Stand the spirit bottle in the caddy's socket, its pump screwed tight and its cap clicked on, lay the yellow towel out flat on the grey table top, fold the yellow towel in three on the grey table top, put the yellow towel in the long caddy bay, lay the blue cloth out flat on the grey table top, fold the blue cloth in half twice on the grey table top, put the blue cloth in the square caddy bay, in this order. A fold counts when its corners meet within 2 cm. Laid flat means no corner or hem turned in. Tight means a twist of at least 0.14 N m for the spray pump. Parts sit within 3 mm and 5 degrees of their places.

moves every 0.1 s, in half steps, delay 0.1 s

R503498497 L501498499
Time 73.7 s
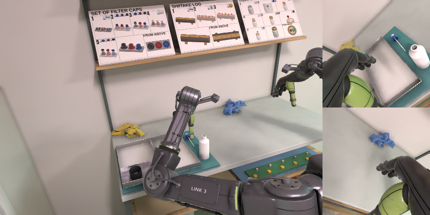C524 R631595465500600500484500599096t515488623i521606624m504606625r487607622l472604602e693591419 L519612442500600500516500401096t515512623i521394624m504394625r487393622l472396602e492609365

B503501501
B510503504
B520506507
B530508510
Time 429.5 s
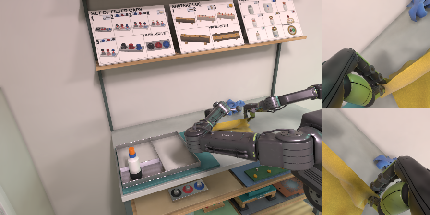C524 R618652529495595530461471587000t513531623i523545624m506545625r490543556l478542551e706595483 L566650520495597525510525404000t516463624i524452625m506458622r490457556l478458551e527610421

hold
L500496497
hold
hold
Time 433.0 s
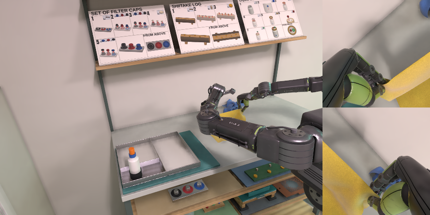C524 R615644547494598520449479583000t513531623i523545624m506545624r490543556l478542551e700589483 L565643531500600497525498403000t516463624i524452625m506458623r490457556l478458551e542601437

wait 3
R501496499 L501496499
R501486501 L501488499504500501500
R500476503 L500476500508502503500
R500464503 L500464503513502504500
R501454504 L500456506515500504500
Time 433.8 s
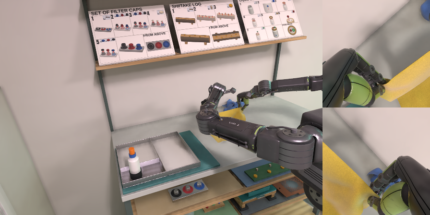C524 R615641548494598520449479583000t513531623i523545624m506545624r490543556l478542551e699588483 L564640532498600501524502403000t516463624i524452625m506458623r490457556l478458551e541600437

R501448507500502500500 L498448507520500506500
R501444510 L500446508523502506500
R501442513 L498446510520502506500
R500442514501500501500 L498446513515500504500
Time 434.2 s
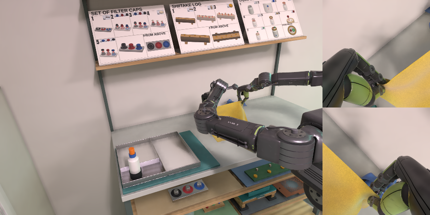C524 R615630551494598520450479584000t513531623i523545624m506545624r490543556l478542551e699583483 L564630535494599516523517404000t516463624i524452625m506458622r490457556l478458551e539598435

R498442518506500503500 L500446517513500504500e507476507
R500444520507500502500 L500446520510500504500
R501446521507500502500 L501444518508500503500
R503446517508500503500 L503444514507500502500
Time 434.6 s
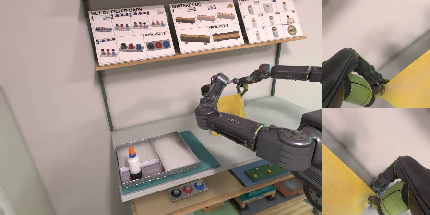C524 R615618555493597524450476583000t513531623i523545624m506545624r490543556l478542551e696580482 L564618539491597524522526406000t516463624i524452625m506458622r490457556l478458551e540594436

R508454500508500503500 L507452499508500503500
R513462482508500503500 L512460483508500503500
R516482459507500502500 L516482462507500502500
R519502445 L519504448
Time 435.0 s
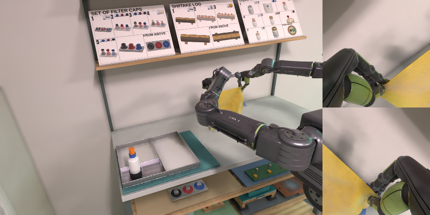C524 R616609555491595530450470581000t513531623i523545624m506545624r490543556l478542551e699576482 L565609539490595530522532408000t516463624i524452625m506458622r490457556l478458551e540590436

R517514442 L518516444497500500500e473508478
R515518446496500499500 L516518448
R514524451494500500500 L516522451496500499500
R516530451494500500500 L518530449
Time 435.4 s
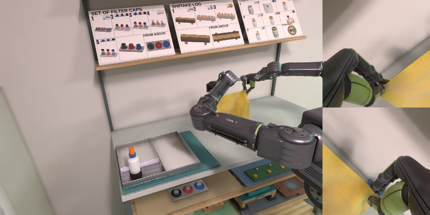C524 R620613543491595529451470582000t513531623i523545624m506545624r490543556l478542551e708574480 L569613527490595530522531408000t516463624i524452625m506458622r490457556l478458551e534591431

R516524451496500499500 L518526449496500499500
R516524451494500497500 L515526449493500498500e483508483
R515528452494500497500 L515528452493500498500
R513530454494500497500 L515530455493500498500
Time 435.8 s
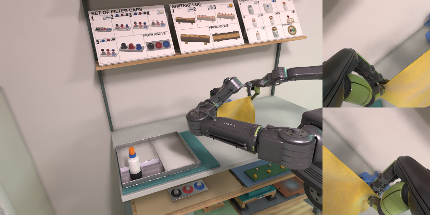C524 R623619533492596526450474583000t513531623i523545624m506545624r490543556l478542551e713576479 L572619517491596526523528407000t516463624i524452625m506458622r490457556l478458551e530595427

R512528455493500498500 L513528456494502497500
R513530454493500498500 L512530455494500497500
R513530454493500498500e513502496 L512530455493500498500
R515530455492500497500 L512528455492500500500
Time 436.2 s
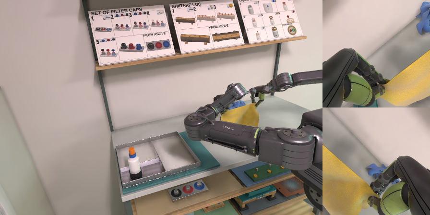C524 R626626523493597522450478584000t513531623i523545624m506545624r490543556l478542551e717578479 L575626507493597522523524406000t516463624i524452625m506458622r490457556l478458551e527598423

R515530455492500497500 L512530455490500498500e493506490
R513532454490500496500 L512532455490500496500
R515530455489500497500 L513532456490500496500
R515530455489500497500 L515530455489500497500
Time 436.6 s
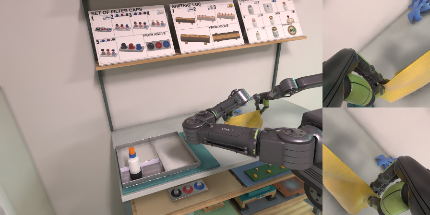C524 R629633513496599515450485585000t513531623i523545624m506545624r490543556l478542551e720579478 L578633498494599516523517404000t516463624i524452625m506458622r490457556l478458551e525600421

R513524456490500496500 L513524456489500497500
R511520459490500496500 L511518459489500497500
R508514468492500497500 L509514466492500497500
R507510476493500498500 L507508476494500497500
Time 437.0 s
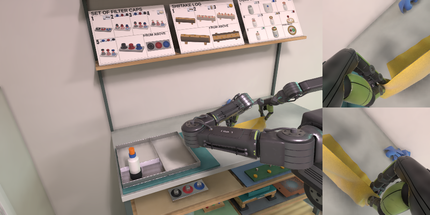C524 R631638504498600508450492586000t513531623i523545624m506545624r490543556l478542551e722581478 L581639489497600508524509403000t516463624i524452625m506458622r490457556l478458551e524602419

R504504487 L503502486
hold
R500498497 L501498499499500501500
L501498499
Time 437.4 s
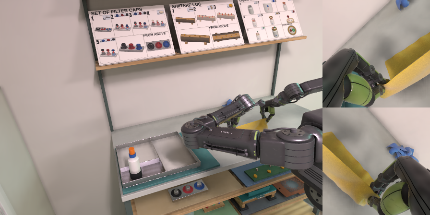C524 R632640502498600506450494586000t513531623i523545624m506545624r490543556l478542551e722581478 L581639486498600506524507403000t516463624i524452625m506458622r490457556l478458551e524603418

hold
hold
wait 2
R502500493 L499498496500502500500
R502502487499502501500 L499500493500504500500
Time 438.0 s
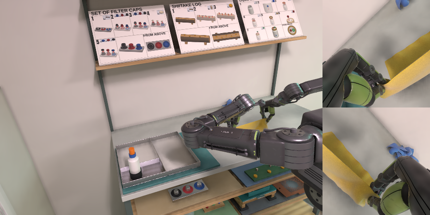C524 R632640502498600506450494586000t513531623i523545624m506545624r490543556l478542551e722581478 L581639486497600506524506403000t516463624i524452625m506458622r490457556l478458551e524603418

R499504482500506503500 L496500490500506503500
R498506477499508504500 L495500489499508504500
R498508475499508504500 L492500489499508504500e489490489
R496510476499508504500e491506503 L492502491499508504500
